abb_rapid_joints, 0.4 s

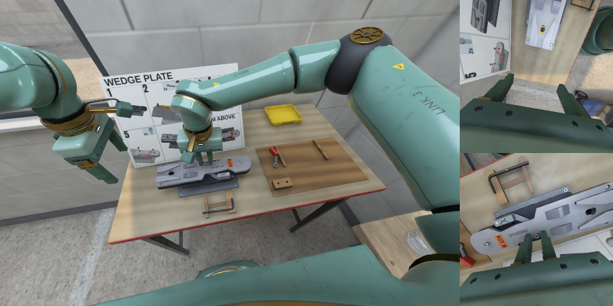R joints 107 8 -107 96 -108 88 64, 435 15 86, 0 0 -100, 9 100 0, 19. L joints 108 55 -92 122 134 -112 13, 412 227 166, 0 0 -100, -100 0 0, 88. Torso joints 311. Base. Head -10 52. Camera 151 -13 480, 61 -11 -79, -17 -98 0
T_ROB_R: MoveAbsJ [107.2,8.4,-106.9,95.6,-107.7,87.7,64.1], vmax, fine, tool0;
T_ROB_R: g_MoveTo 18.5;
T_ROB_L: MoveAbsJ [107.6,54.7,-92.4,121.6,134.0,-112.0,13.4], vmax, fine, tool0;
T_ROB_L: g_MoveTo 88.0;
Set_torso [311.4];
Set_base [0.0,0.0,0.0];
Set_head [-9.9,52.0];

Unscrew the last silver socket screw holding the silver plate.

T_ROB_R: MoveAbsJ [103.6,9.4,-102.7,95.6,-113.2,92.7,118.1], vmax, fine, tool0;
Set_base [0.2,-0.1,0.0];
Set_head [-9.9,51.8];
